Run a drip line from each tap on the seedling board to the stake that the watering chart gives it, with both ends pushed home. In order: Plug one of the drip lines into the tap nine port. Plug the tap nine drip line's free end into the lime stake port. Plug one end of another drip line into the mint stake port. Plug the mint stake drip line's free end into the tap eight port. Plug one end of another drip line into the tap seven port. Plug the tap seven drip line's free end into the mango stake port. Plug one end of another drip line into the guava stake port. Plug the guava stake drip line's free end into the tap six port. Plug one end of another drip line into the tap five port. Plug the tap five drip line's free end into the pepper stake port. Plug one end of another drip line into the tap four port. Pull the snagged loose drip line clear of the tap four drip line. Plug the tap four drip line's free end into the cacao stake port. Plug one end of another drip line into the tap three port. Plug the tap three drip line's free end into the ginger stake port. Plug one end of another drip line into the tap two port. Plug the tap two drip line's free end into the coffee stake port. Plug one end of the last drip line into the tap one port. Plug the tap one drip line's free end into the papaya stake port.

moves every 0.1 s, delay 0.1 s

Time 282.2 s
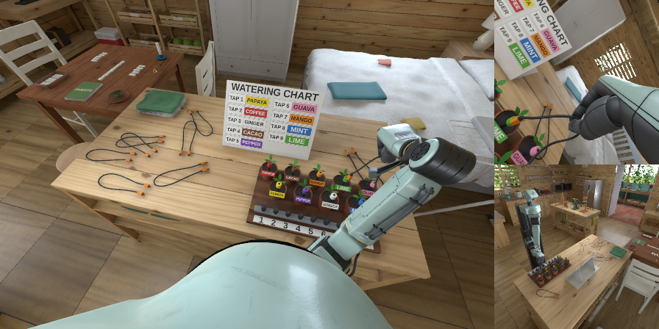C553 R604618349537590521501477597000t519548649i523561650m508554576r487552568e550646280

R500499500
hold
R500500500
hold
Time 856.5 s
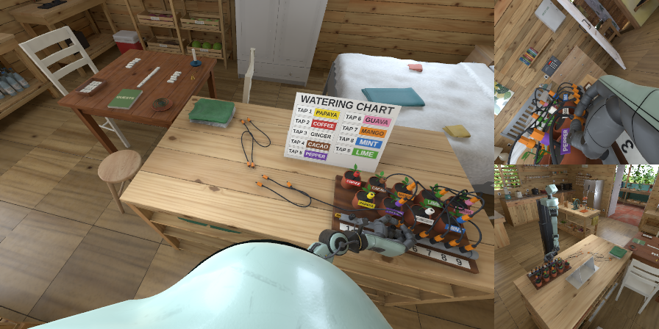C553 R629668311573509568568509427001t523542629i525568631m508555576r487552567e499667242

R500503501501499498500t502509496i501491495
R500503500i501492495
R500502500t501508496
R500501500
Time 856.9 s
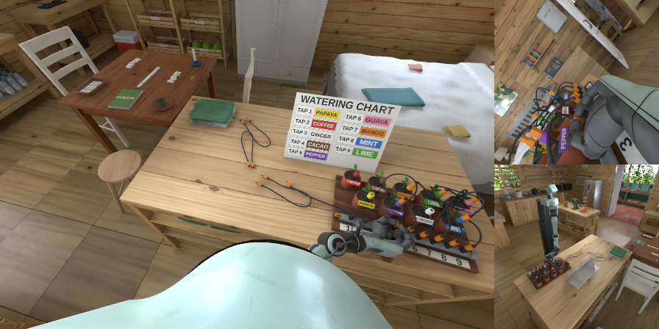C553 R629669312572506569568509428001t523542629i525568631m508555576r487552567e499667242

hold
hold
hold
hold
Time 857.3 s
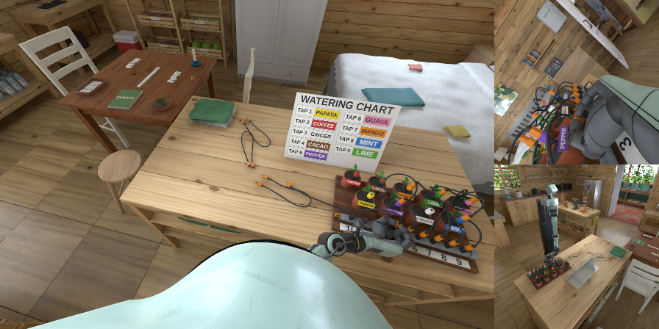C553 R629670312572506569568509428001t523542629i525568631m508555576r487552567e499667242

hold
hold
hold
hold
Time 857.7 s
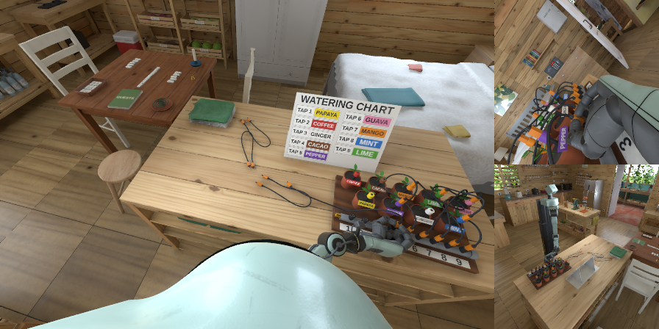C553 R629670312572506569568509428001t523542629i525568631m508555576r487552567e499667242

hold
R500500499
hold
R501500499
R501500499
hold
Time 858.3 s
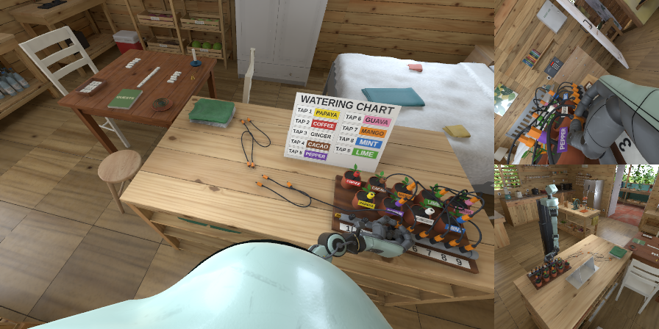C553 R629670311572506569568509428001t523542629i525568631m508555576r487552567e499667242

R500501500
hold
R500501500
R500502500
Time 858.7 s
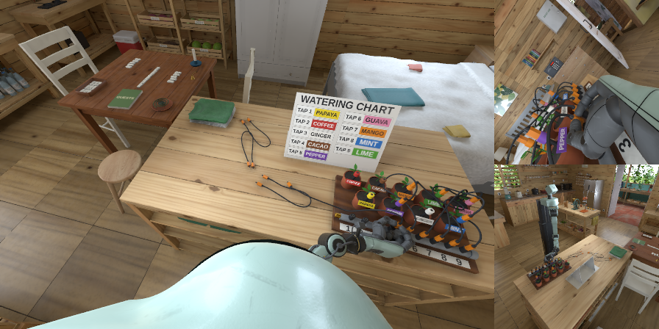C553 R629670311572506569568509428001t523542629i525568631m508555576r487552567e499667242

hold
R500502499
R500503499
R500503500t500509495i501491495
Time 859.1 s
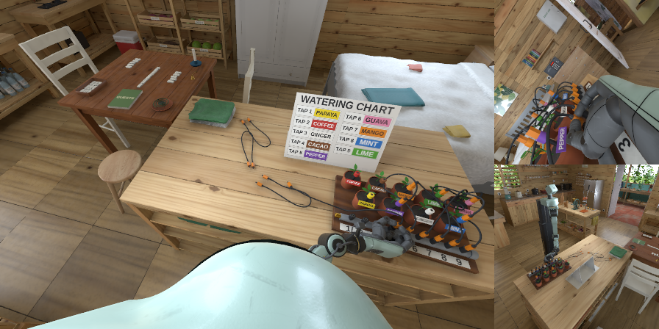C553 R629670311572506569568509428001t524541629i525568631m508555576r487552567e499667242

R500503500t501511494i502490494
R500504500t501513493i502488493
Rt501515492i503486492
R500500500t501518491i503484490
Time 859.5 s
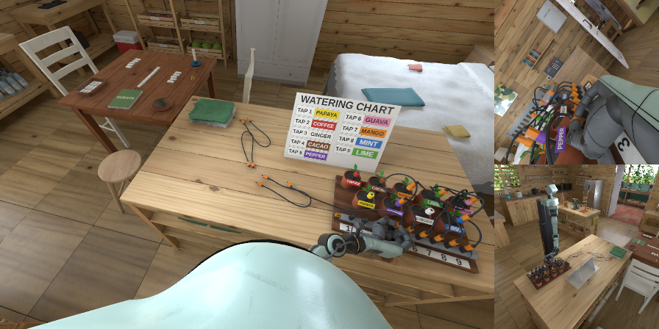C553 R629671311572506569568509428001t524541629i525568630m508555576r487552567e499667242

Rt501519490i504483489
hold
R500500500
hold
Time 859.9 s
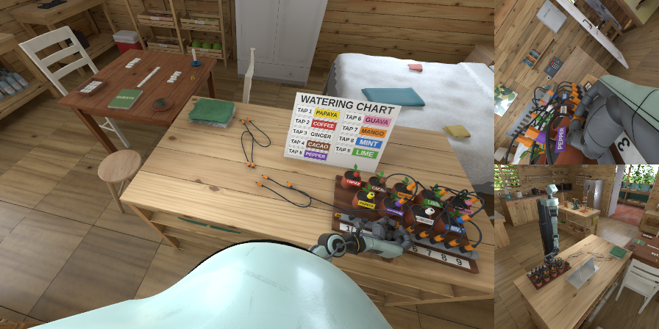C553 R629671311572506569568509428000t524542629i525568631m508555576r487552567e499667242

hold
Rt501517490i503484490
R499501500t501518490i504483489
R499502500t501516491i503485491m500500499
Rt499512494i501489493
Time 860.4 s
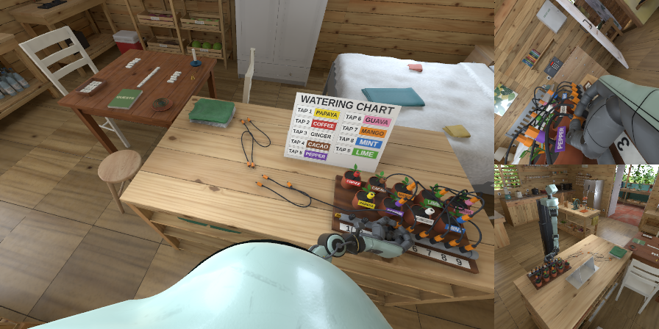C553 R629671311572506569568509428000t524542629i525568631m508555576r487552567e499667242

R499504500t501514493i503486492
R499505500t501517491i503484490
R499505500t501519489i504482488m500500501
R499505500t501522487i503480486
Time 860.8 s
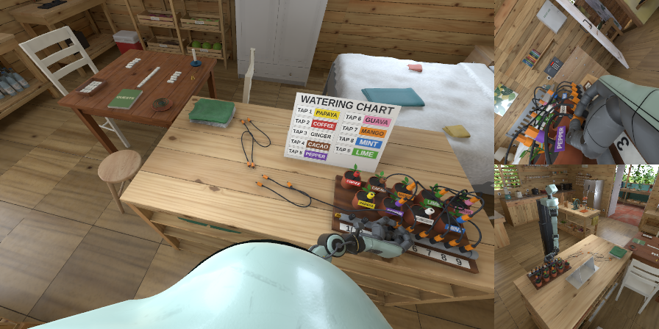C553 R629671311572506569568508428000t525542629i526567631m508555575r487552567e499667242

R500505500t501524486i503478485
R499506500
R499507500
R499508500
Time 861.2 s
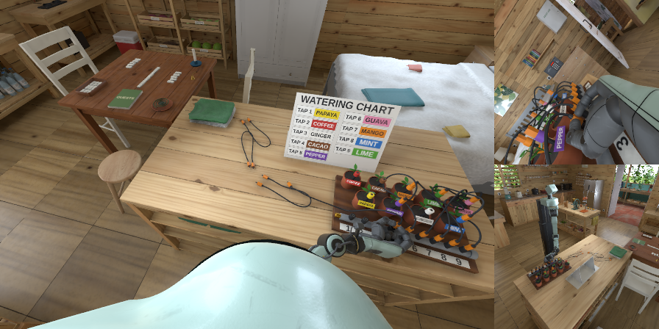C553 R629671312572506569568508428000t524542629i525568631m508555576r487552567e499667242

R499509500
R499510500
hold
R499510500
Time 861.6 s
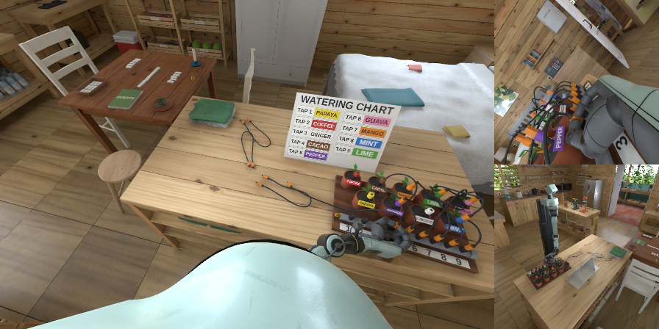C553 R629672312572505569569508428000t525542629i525568631m508555576r487552567e500667242

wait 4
R499510500
R499511500
R499512500
hold
R499511501
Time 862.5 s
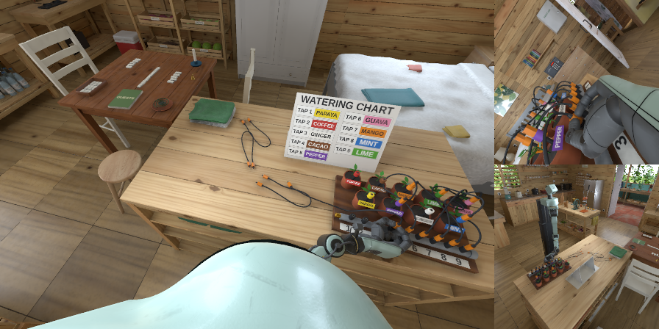C553 R629672312572505569569508428000t526542629i525567631m508555576r487552567e500667242

hold
hold
R500510500
hold
hold
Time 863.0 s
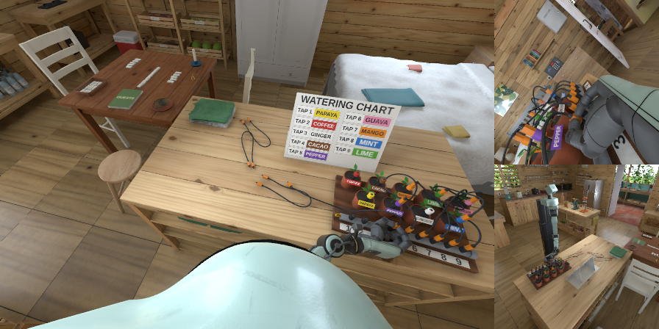C553 R629673312572505569569508428000t526542629i525567631m508555576r487552567e500667242

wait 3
R500507501t500513493i502488493
R500505501t500499500i500499500
R500502501i500501500
R500500501
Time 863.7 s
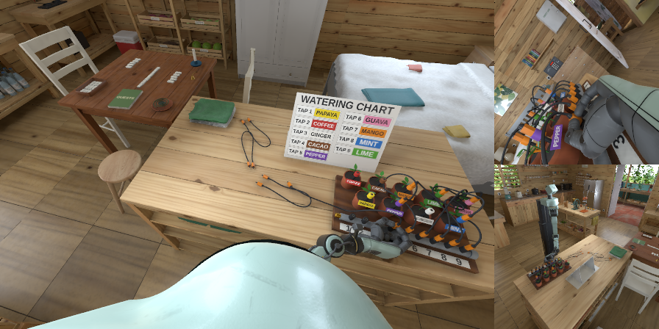C553 R629673311572506569568508428001t526541629i526568631m508555576r487552567e499667242

R501498501t500499500i500501500
R501498501t500499500i500501500
Rt500495500i499506500m500500501r500500501
Rt498491500i498511499m500499506r500498505
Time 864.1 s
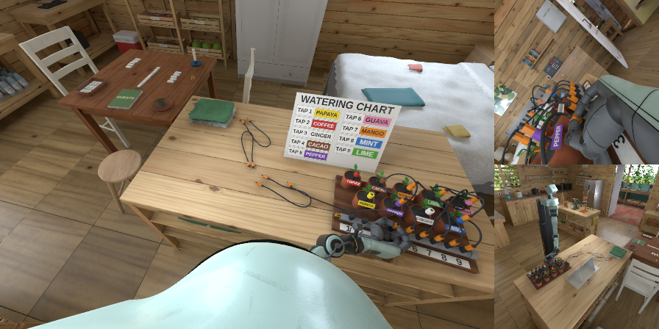C553 R629673311572506569568509428003t526539629i525570631m508555576r487552567e499667242

R499499500t497492500i498508500m500499507r500498506
R497498498t497498500i499503500m500500507r500499506
R495497496t499503499m500500507r500499507
R494496495t499503500m500499506r500499506
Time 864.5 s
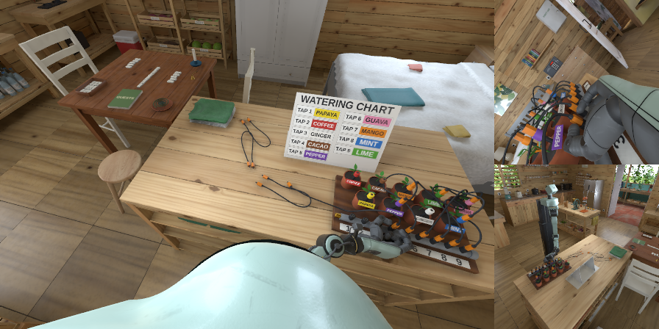C553 R628672311572506569568509428014t523532629i523578631m508554584r487550574e498667241

R494494494r500498505
R493493492m500499502r500499502
R491492492
R491490492
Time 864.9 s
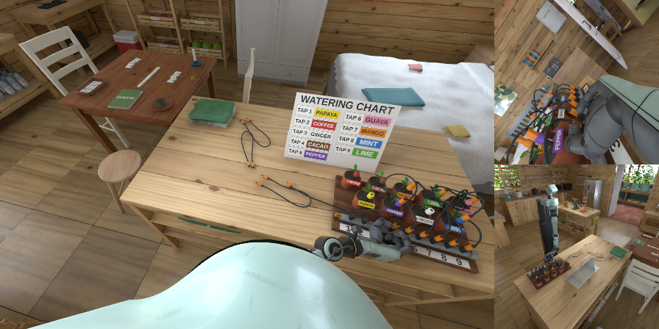C553 R625669308572506569568509428011t522535629i523578631m508552589r487548579e495667239

R492491493t500500499
R494492494
R495495495
R497497497
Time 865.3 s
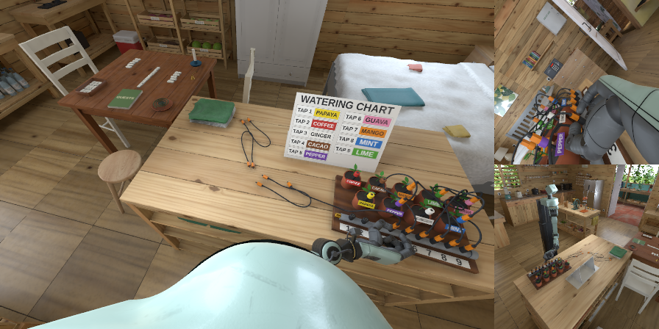C553 R622666305572506569568509428011t522535628i523578631m508552589r487548579e492667236

R499499499
hold
hold
R497495503499500500500
R494489507498499499500
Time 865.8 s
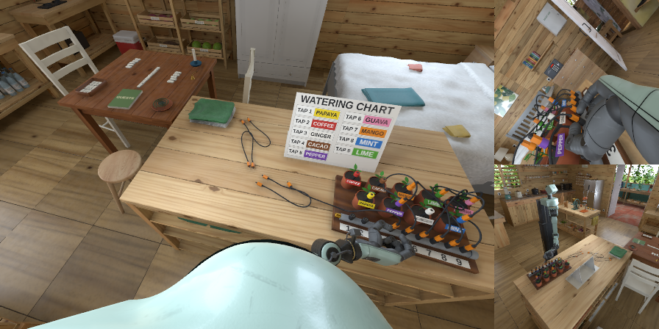C553 R621665304572506569568508427011t522535628i523578631m508552589r487548579e491667235

R491483511497497499500
R487479515496496499500
R483475520495495499500
R480474524493493499500
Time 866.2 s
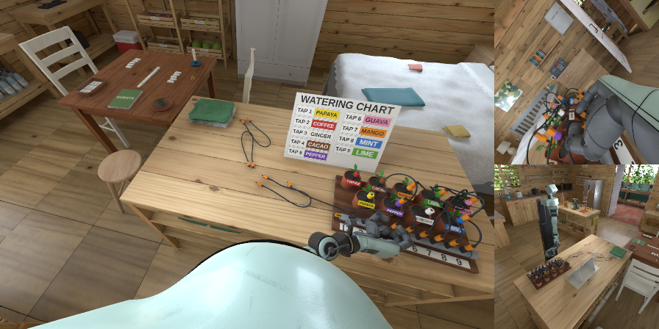C553 R616657310569509571571504430011t522535628i523578631m508552589r487548579e491667234

R478475527492491499500
R476478528492490499500
R473482529492489500500
R471485528491489500500
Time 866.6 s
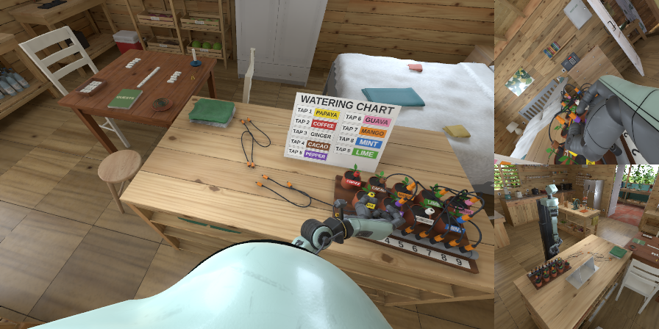C553 R605647322560518578580495440011t522535628i523578631m508552589r487548579e492667234

R470491527489488500500
R468497526488487501500
R467500525489487501500
R467503523489487501500
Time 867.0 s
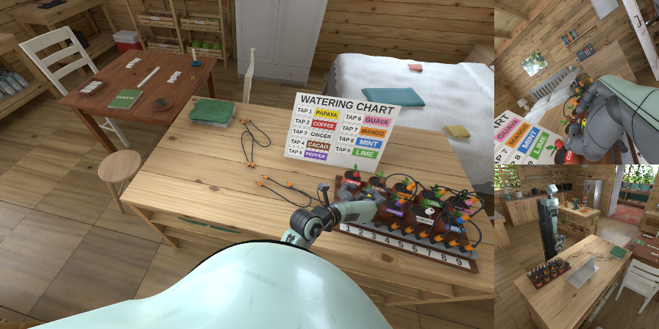C553 R591644335545532583589487456011t522535628i523578631m508552589r487548579e494667234

R467505523488487501500
R468506522488487501500
R470508521488487500500
R471509518489487500500
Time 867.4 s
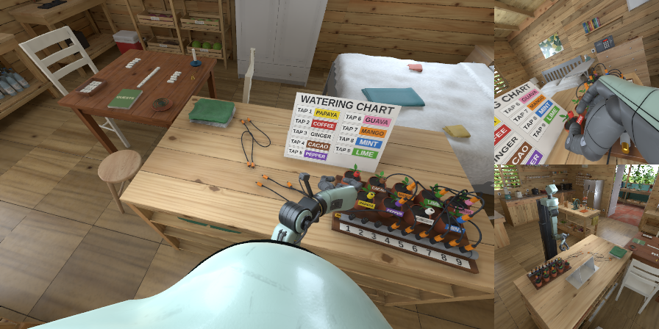C553 R576647345530547583595482476011t522535628i523578631m508552589r487548579e496667234

R471510516489487500500
R471511514489487499500
R471513513489487499500
R472513512489487500500
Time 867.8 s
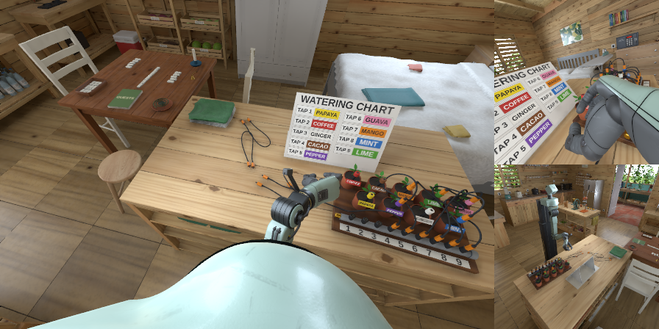C553 R562652352515561578598479498011t522535628i523578631m508552589r487548579e497667235

R473513511489487499500
R473513510489486499500
R473513510489486499500
R474513509490486498500
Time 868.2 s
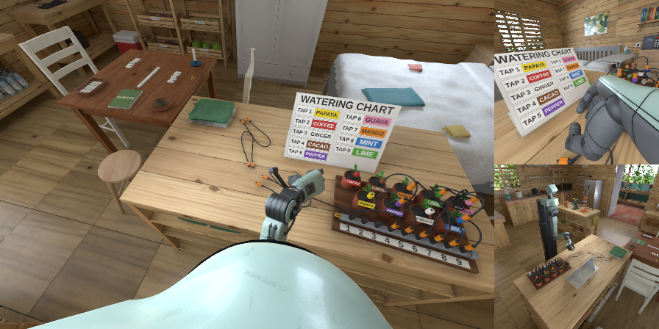C553 R550658356501573568595479521011t522535628i523578631m508552589r487548579e498667236

R474514509490486498500
R475513509490487498500
R475513509491486498500
R476513509491486498500
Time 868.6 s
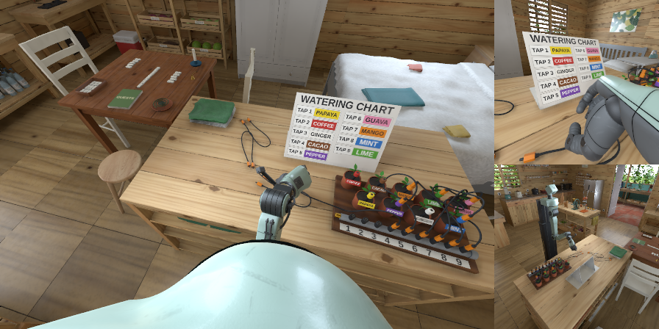C553 R538664360492583555588480543011t522535628i523578631m508552589r487548579e499667239

R476515508490486498500
R476515508491486498500
R477516507491486498500
R478517505490486498500
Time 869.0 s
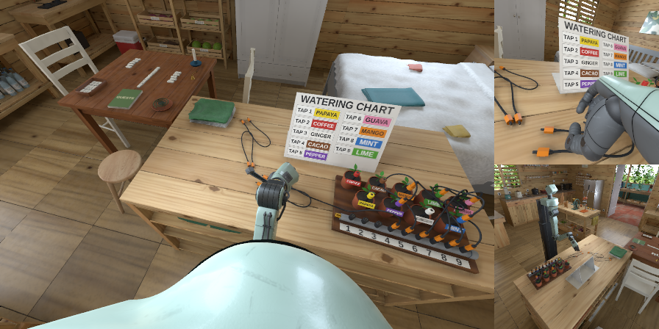C553 R527672363485590540576484563011t522535628i523578631m508552589r487548579e500667243

R479517504491486499500
R480518504491487499500
R482516503492488499500
R485512502493490499500
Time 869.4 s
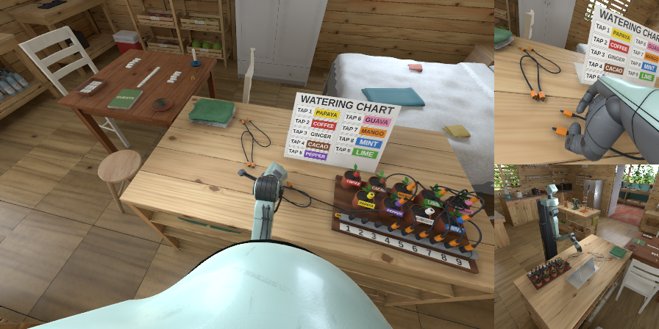C553 R517680365481595523561493579011t522535628i523578631m508552589r487548579e501667248

R489509501495493499500
R493506501497495499500
R496503501
hold
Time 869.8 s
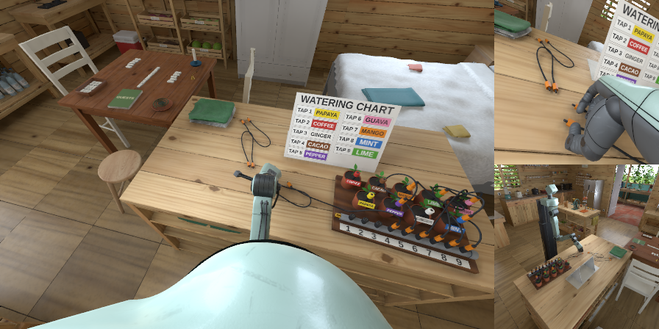C553 R513683365481597515552497585011t522535628i523578631m508552589r487548579e501667251

hold
hold
R501502500
R502504500500501500500
R502507500499502500500
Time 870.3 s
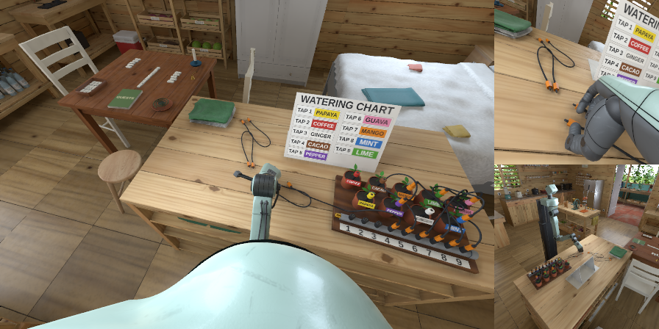C553 R513684365481597515553498585011t522535628i523578631m508552589r487548579e501667251

R502508500499502501500
R501509500500502500500
R501509500
R501506500
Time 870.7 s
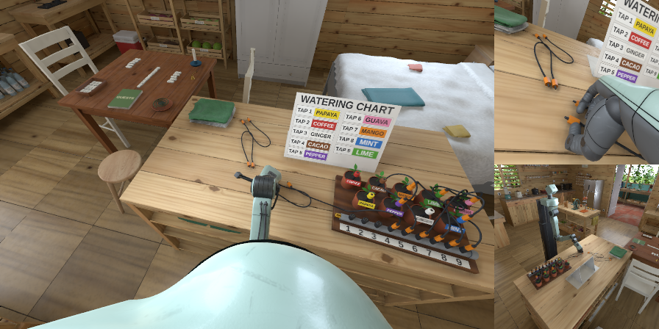C553 R513688365481597515555498583011t522535628i523578631m508552589r487548579e501667250

R501505499
hold
Ri499501500
hold
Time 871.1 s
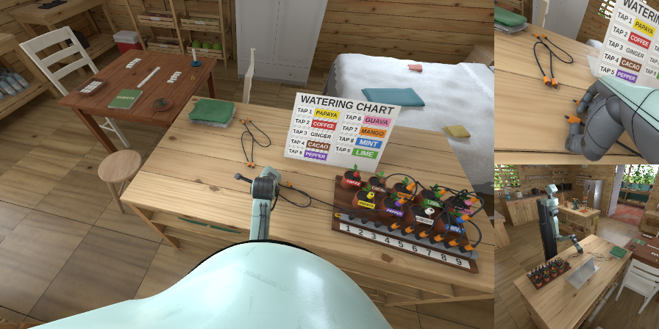C553 R514688365481597516555497583010t522535628i524577630m508552589r487548579e501667249

Ri499502501
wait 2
R500503500498501502500
hold
R501502500498501501500i499502501
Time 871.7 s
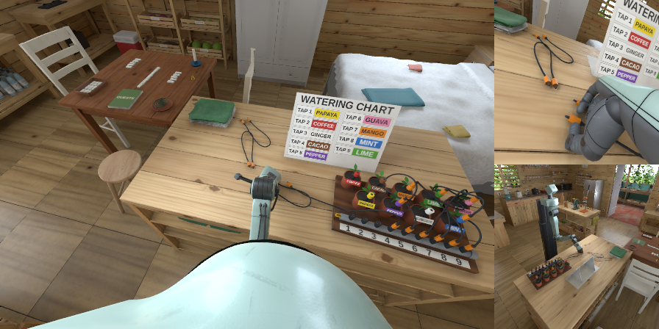C553 R514688365481597516555497583011t522535628i523578630m508552589r487548579e501667249

hold
hold
hold
R500502500
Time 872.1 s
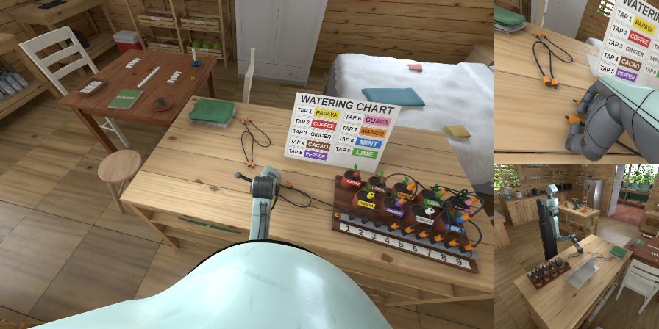C553 R514688365480597515556498583011t522535628i523578630m508552589r487548579e501667250

Ri499501501
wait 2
R500500499
R499499498499499500500
R499499498
R498500498
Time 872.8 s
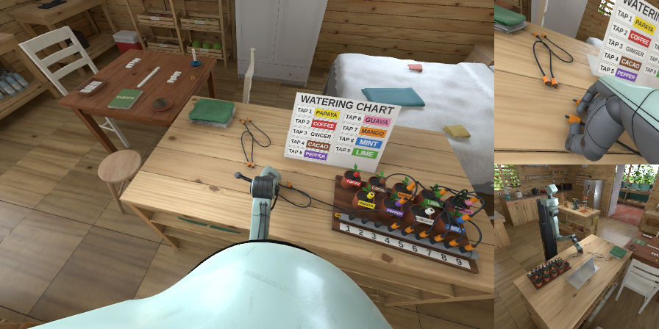C553 R513688365480597514556499583011t522535628i523579631m508552589r487548579e501667250

R498501497i500499499
R498502496
R498502497
R498502497
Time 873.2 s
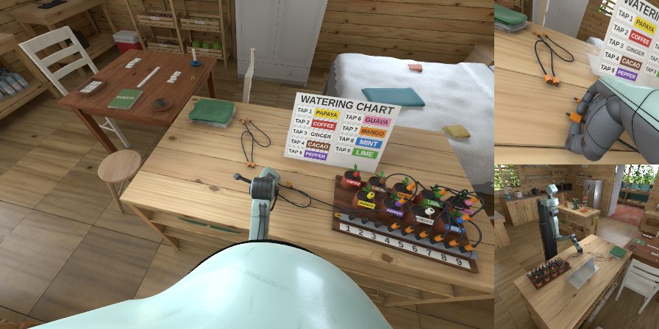C553 R513688363480597514555499583011t522535628i523578631m508552589r487548579e501667248

R499502498
R499502499
hold
hold
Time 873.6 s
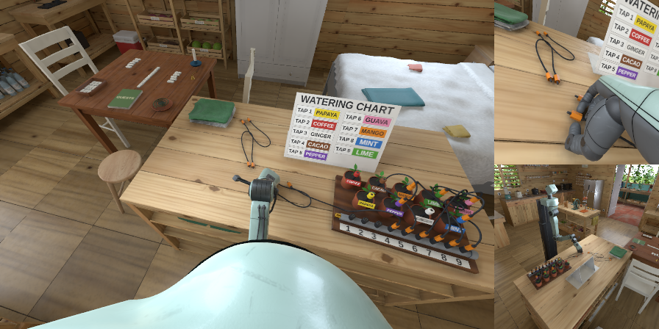C553 R512689363480597514555499583011t522535628i523578631m508552589r487548579e500667247

hold
hold
hold
hold
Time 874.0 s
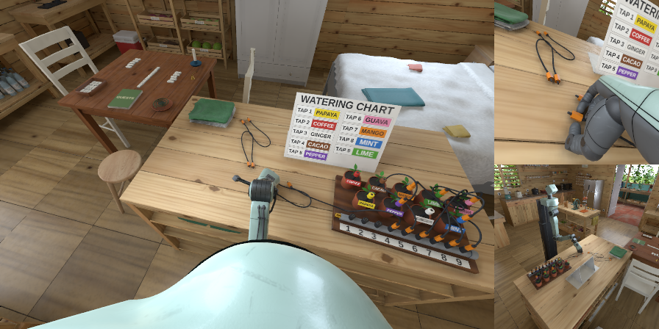C553 R512689363480597514555499583011t522535628i523578631m508552589r487548579e500667247

hold
R500501500
hold
R500501500
R500501500
R500502500
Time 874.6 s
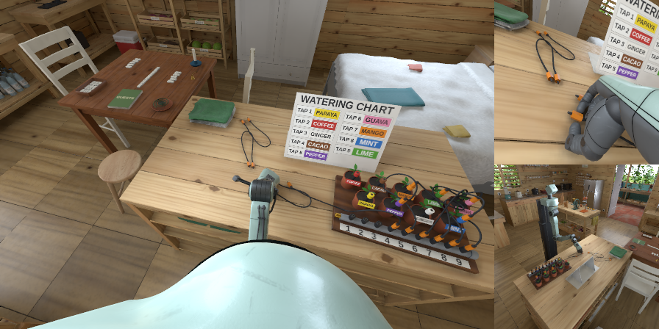C553 R512690363480597514555499583011t522535628i523578631m508552589r487548579e500667247

hold
R500501499
R500501499
hold
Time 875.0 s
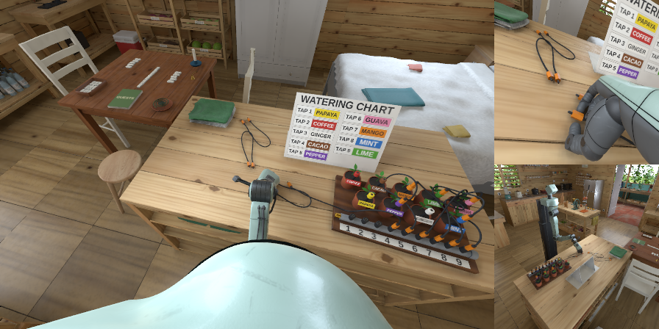C553 R512690362480597514555499583011t522535628i523578631m508552589r487548579e500667247

hold
Rt500503501i501496500
R500501500t500504501i501495500
Ri501495500
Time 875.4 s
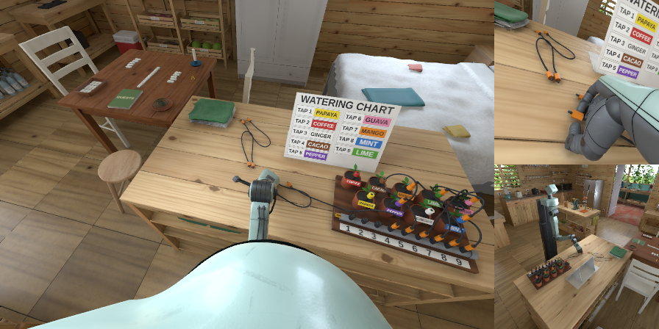C553 R512690362480597514555499583010t522535628i523577631m508552589r487548579e500667247

Ri500495500
Rt499502500i500495500
Ri500495500
Rt499499500i500499500
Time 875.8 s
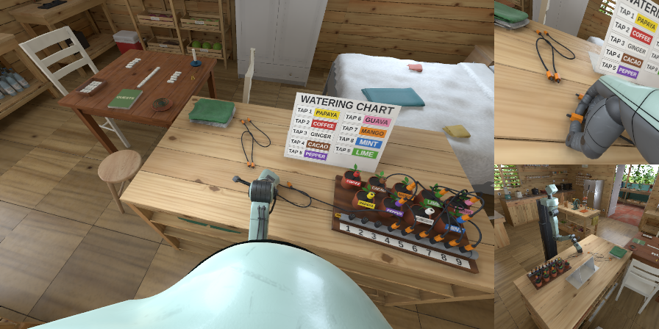C553 R512690362480597514555499583003t523539629i524571631m508552589r487548579e500667247

Ri500499499
Rt501502499i501497498m500500497r500501497
Rt501504498i501495497m500500496r500500496
hold
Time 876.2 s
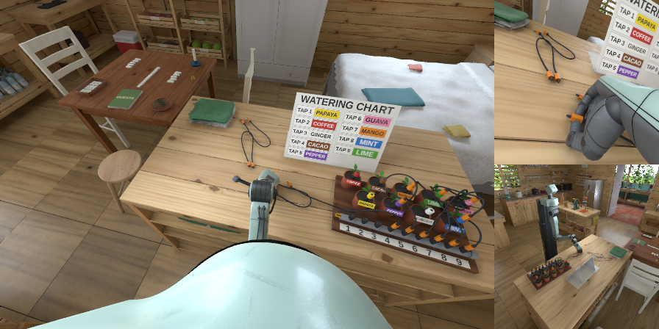C553 R512690362480597514555499583003t522539628i524569630m508552589r487549579e500667247

Rt500505498i501495498m500500496r500500497
Rt500503499i501497499m500500496r500500497
R500501500t500502500i500498500m500500496r500500497
Rm500500497r500501497
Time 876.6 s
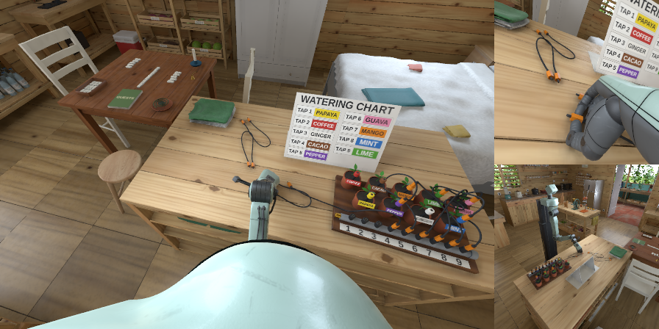C553 R512690362480597514555499583001t523540627i525568630m508552583r487549574e500667247

Rm500501498
Ri501497499m500501498
Rt500503499i501496498m500501498r500501498
Rt500504499m500500498
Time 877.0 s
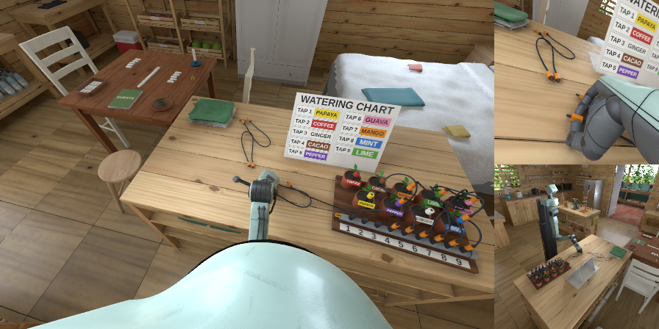C553 R512690362480597514555499583002t523540628i525569630m508553580r487550571e500667247

Ri500495498m500500498r500501498
Rt500505499m500500498r500501498
R500500500t501509497i502491496m500500499r500501499
R500499500t502515494i503486492
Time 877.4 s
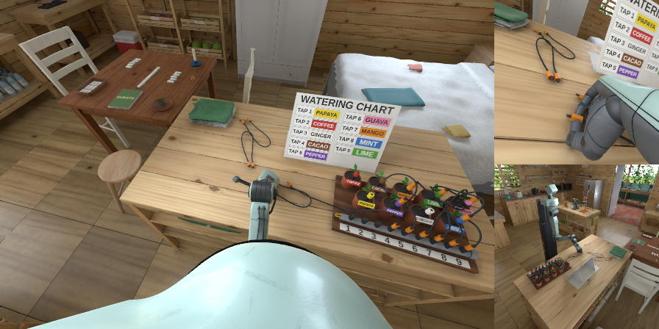C553 R512690362480597514555499583002t523540628i524568630m508553577r487551568e500667247

R500496500
R500492501t501509496i501491495m500501499r500500499
R499490501t501505498i499493497
R499488500i499493496
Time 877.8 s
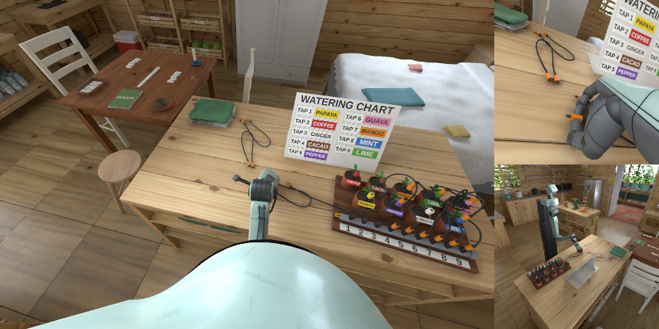C553 R512688363480597514555499583001t523541628i526568630m508554576r487551568e500667247

R500490500
R500495500t501507497i501494496
hold
hold
